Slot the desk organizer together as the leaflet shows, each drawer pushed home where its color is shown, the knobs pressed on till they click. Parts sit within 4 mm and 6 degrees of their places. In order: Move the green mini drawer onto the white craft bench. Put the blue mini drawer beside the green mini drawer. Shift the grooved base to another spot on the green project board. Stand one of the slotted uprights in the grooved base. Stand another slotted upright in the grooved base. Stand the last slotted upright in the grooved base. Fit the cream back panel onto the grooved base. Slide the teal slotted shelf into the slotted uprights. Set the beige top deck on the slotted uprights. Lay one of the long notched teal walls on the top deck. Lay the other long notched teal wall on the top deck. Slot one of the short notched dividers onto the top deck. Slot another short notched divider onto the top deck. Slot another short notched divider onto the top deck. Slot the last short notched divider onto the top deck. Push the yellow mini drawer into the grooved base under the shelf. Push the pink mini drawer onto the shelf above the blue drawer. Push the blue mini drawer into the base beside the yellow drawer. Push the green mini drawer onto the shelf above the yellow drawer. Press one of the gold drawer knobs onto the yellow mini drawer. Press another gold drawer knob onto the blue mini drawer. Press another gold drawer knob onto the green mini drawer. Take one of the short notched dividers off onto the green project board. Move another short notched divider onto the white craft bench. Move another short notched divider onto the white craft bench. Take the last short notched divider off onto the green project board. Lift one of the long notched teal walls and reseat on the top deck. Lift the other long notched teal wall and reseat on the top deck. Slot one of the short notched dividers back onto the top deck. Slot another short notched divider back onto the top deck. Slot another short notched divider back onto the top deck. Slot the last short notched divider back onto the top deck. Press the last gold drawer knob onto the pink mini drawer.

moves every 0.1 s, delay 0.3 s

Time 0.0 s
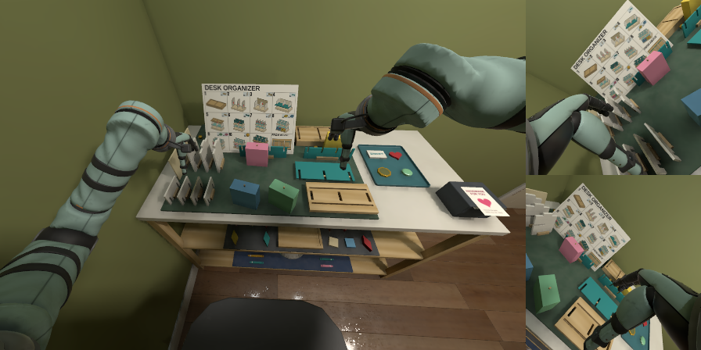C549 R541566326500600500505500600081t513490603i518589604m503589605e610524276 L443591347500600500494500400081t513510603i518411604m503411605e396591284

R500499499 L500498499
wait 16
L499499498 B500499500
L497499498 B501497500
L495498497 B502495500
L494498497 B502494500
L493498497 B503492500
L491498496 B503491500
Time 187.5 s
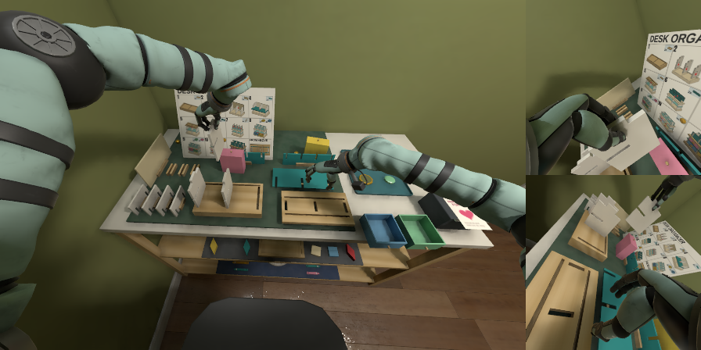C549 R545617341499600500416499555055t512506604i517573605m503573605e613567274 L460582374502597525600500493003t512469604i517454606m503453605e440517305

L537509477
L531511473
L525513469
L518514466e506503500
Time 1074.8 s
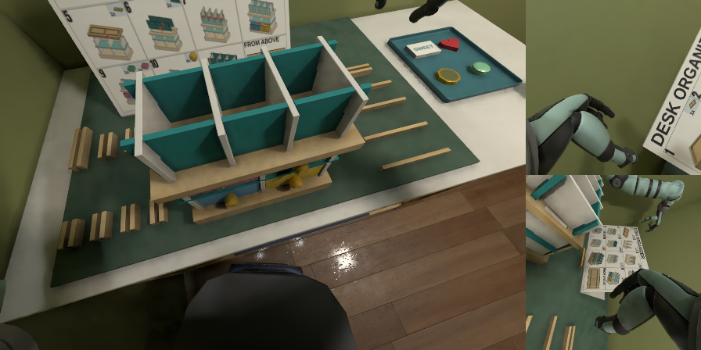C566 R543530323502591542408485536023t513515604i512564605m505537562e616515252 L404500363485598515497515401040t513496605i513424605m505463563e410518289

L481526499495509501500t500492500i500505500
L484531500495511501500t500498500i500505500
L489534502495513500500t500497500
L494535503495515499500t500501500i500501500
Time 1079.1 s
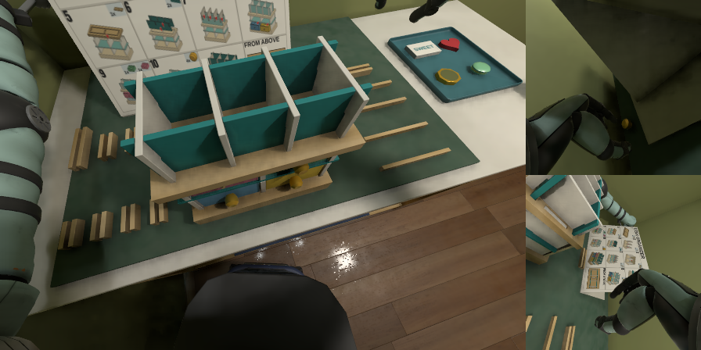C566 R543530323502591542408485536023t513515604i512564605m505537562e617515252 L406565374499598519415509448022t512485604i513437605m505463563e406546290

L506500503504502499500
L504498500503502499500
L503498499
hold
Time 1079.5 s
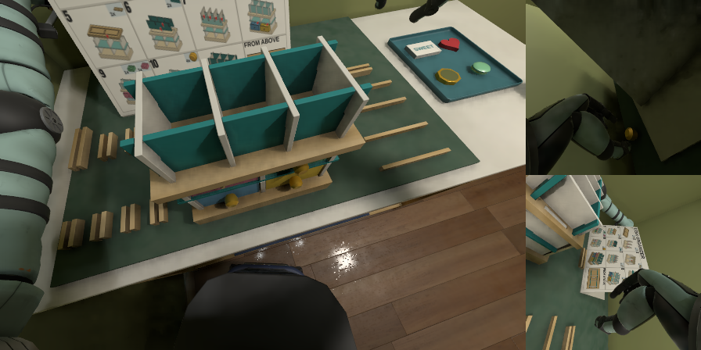C566 R543530323502591542408485536023t513515604i512564605m505537562e616515252 L412568379503596528412516456022t512485604i513437605m505463563e409547291

hold
hold
L501500497t500498500i500501500m501500500
L501502497t501493499i501506499m501500499
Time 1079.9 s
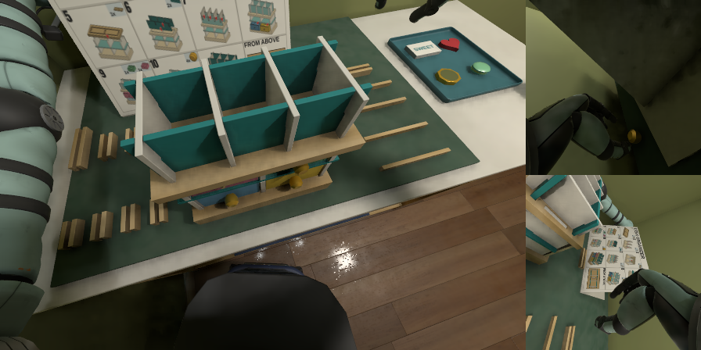C566 R543530323502591542408485536023t513515604i512564605m505537562e616515252 L413568380504595531411518458022t512485604i513437605m505463563e409547291

L501504496t500498500i500501500m501500500
L501505496t501494499i501506499m500500499
L500507497t500501501i500499501m500500501
L500508497t500497500i500503500m499500500
L501507497t499503501i499498501
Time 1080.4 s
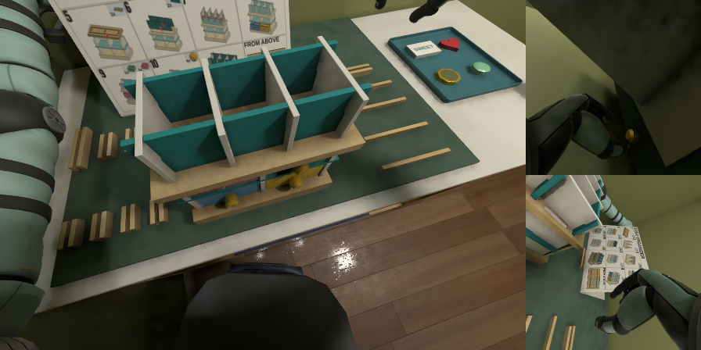C566 R543530323502591542408485536023t513515604i512564605m505537562e616515252 L413569380504595531411518458017t513482604i513440605m505463562e409548291

L501505497t500502500
L501503496
L501501497i500499500
L500500497
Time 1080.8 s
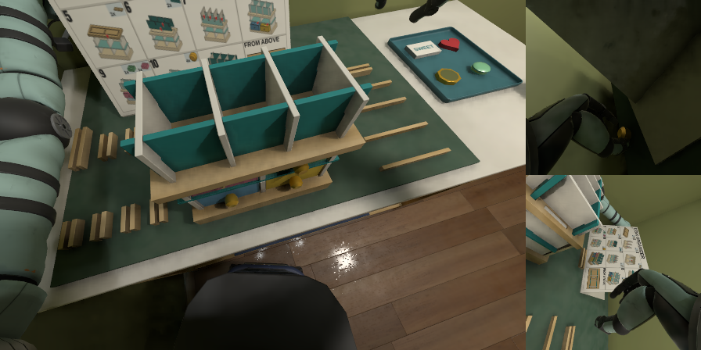C566 R543530323502591542408485536023t513515604i512564605m505537562e617515252 L413573380504595531411518458015t513480604i513441605m505464562e409550291

L500500497
hold
hold
hold
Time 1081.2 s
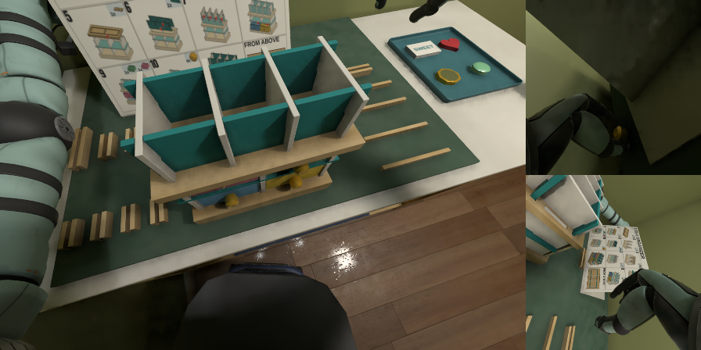C566 R543530323502591542408485536023t513515604i512564605m505537562e616515252 L413575380504595531411518458018t513482604i513439606m505464562e409552290

L500499498t501499501i500503500
Lt501496501i500506500
Lt500496500
Lt500494500i500506500
Lt500494500i500506500
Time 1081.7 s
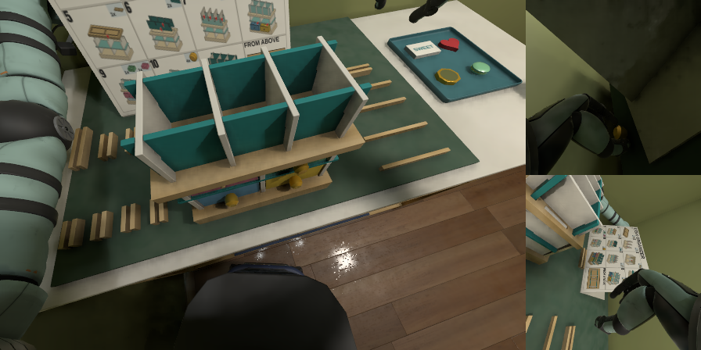C566 R543530323502591542408485536023t513515604i512564605m505537562e616515252 L412575380504595531411517458016t513481605i513440606m505464562e409551291

Lt500495500i500506500
Lt500498499i500503499
Lt501494498i501506498
Lt501490497i501510497m501500497
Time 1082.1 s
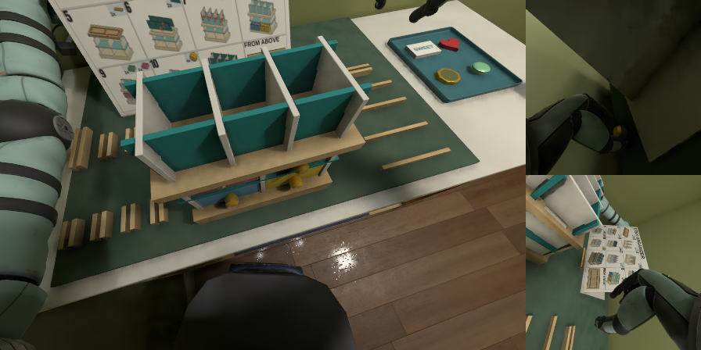C566 R543530323502591542408485536023t513515604i512564605m505537562e616515252 L412575380504595531411517458009t512476605i513446606m505464562e409551291

hold
Lt501489497i501510497
Lt501493498i501507498m500500497
Lt501495499i501504499
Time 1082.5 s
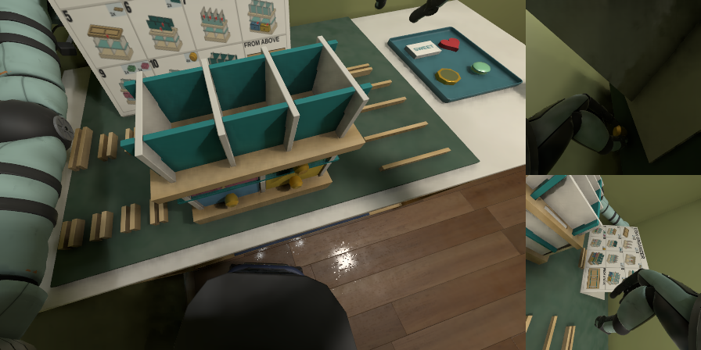C566 R543530323502591542408485536023t513515604i512564605m505537562e616515252 L412575380504595531411517458007t512476604i513448606m505463561e409551291

Lm500500497
hold
hold
hold
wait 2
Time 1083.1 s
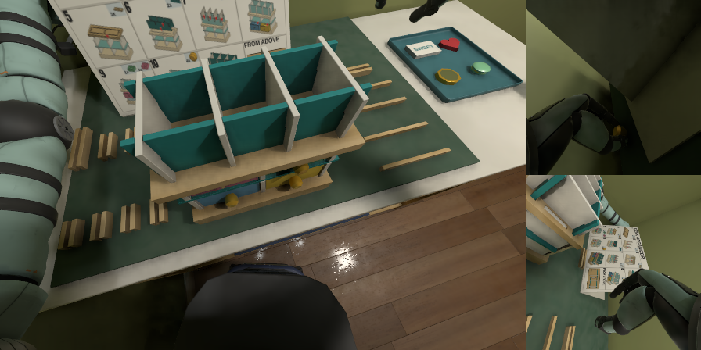C566 R543530323502591542408485536023t513515604i512564605m505537562e616515252 L412575380504595531411518458008t512476604i513447606m506463556e409551291

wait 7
L501498497
L501497497
L501495497
L501494497
L501493497
L501492497
L501491497
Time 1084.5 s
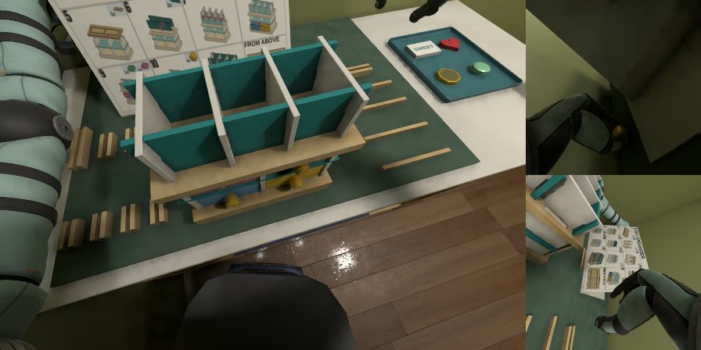C566 R543530323502591542408485536023t513515604i512564605m505537562e617515252 L412574380504595531411518458008t513476604i513447606m506463556e409551291

L501490497
L501491497
L501492497
L501494497
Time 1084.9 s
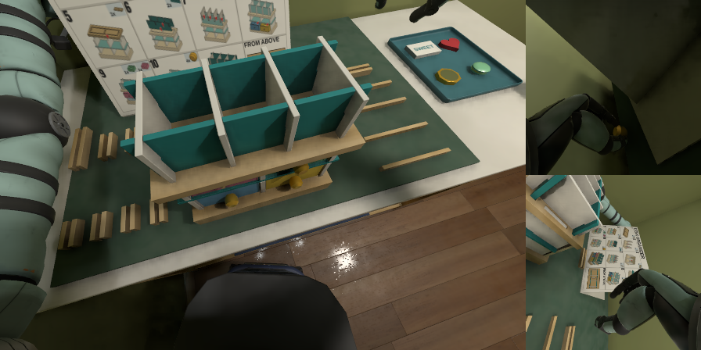C566 R543530323502591542408485536023t513515604i512564605m505537562e617515252 L412572380504595531411517458008t513476604i513447606m506463556e409549291

L501495497
L501496497
L501496497
hold
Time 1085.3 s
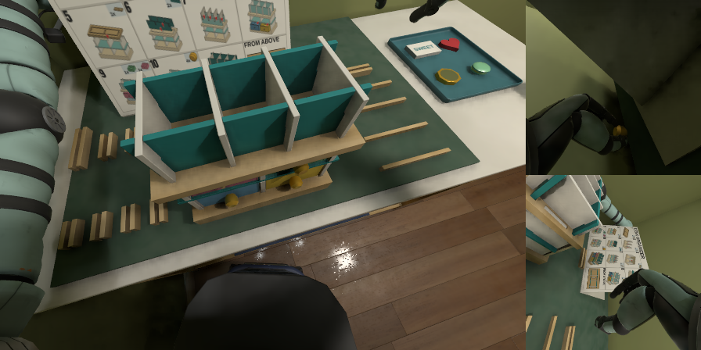C566 R543530323502591542408485536023t513515604i512564605m505537562e617515252 L413569380504595531411518458008t513476604i513447606m506463556e409547291

hold
hold
L500498495500499500500
L498498494499499500500
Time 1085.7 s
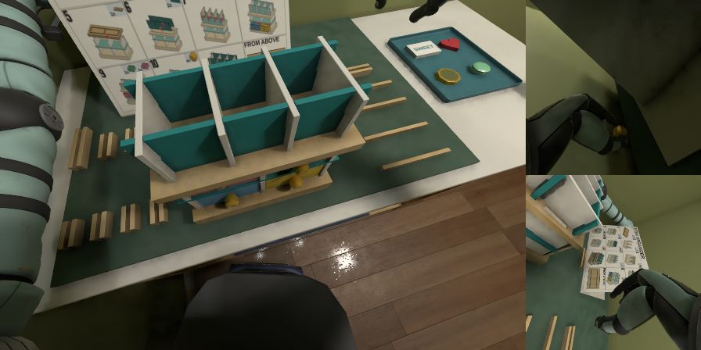C566 R543530323502591542408485536023t513515604i512564605m505537562e616515252 L413568380504595531411518458008t513476604i513447606m506463556e409546291

L497498494498499500500
L497498494497499501500
L496497494497499501500
L496495493497498501500
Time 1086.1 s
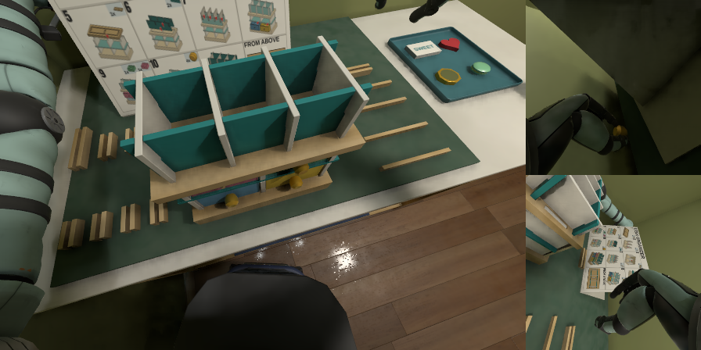C566 R543530323502591542408485536023t513515604i512564605m505537562e617515252 L412568379504595530411517457008t513476604i513447606m506463556e409547291

L495495491496497501500
L493495491496497501500
L492493490495496501500
L492492489495495501500
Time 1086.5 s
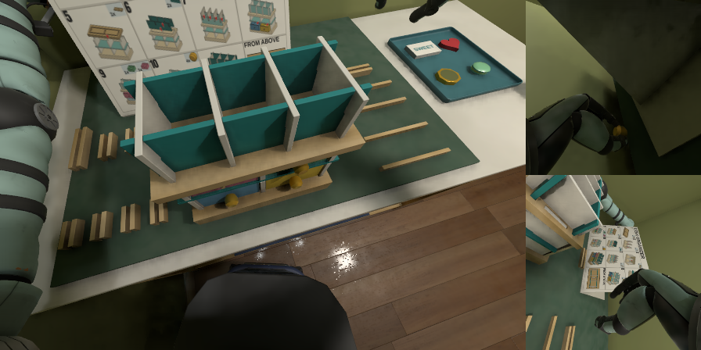C566 R543530323502591542408485536023t513515604i512564605m505537562e616515252 L410567377502597525412513454008t513476604i513447606m506463556e408546291

L491490489495494501500
L490488489494493501500
L489484489494491502500
L488481490495490502500
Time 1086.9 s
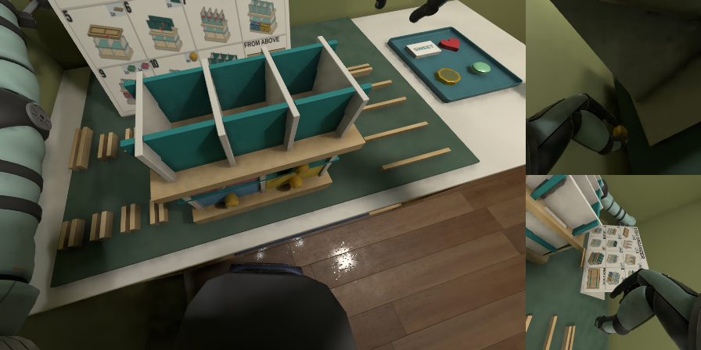C566 R543530323502591542408485536023t513515604i512564605m505537562e617515252 L406565374499598518415509447008t513476604i513447606m506463556e407545290

L488478490496489502500
L490476490497488502500
L490474491498487501500
L490472492498486501500
